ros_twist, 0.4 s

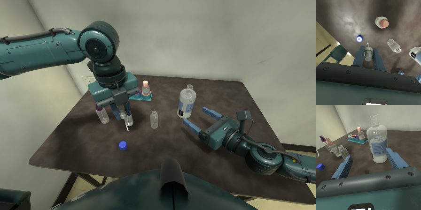R 412 -109 92, 75 63 -18, 64 -77 0, 89. L 353 138 150, 0 0 -100, 64 -77 0, 22. Base. Head 5 45. Camera 110 7 441, 70 6 -71, 9 -100 0

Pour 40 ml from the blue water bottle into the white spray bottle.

right_twist: {linear: {x: 0.072, y: -0.018, z: 0.018}, angular: {x: 0.01, y: -0.01, z: -0.08}}
right_gripper: {position: 0.089}
left_twist: {linear: {x: -0.001, y: 0.006, z: -0.053}, angular: {x: 0.00, y: 0.00, z: -0.07}}
left_gripper: {position: 0.000}
cmd_vel: {linear: {x: 0.000, y: 0.000}, angular: {z: 0.000}}
head: {pan: 0.00, tilt: 0.00}
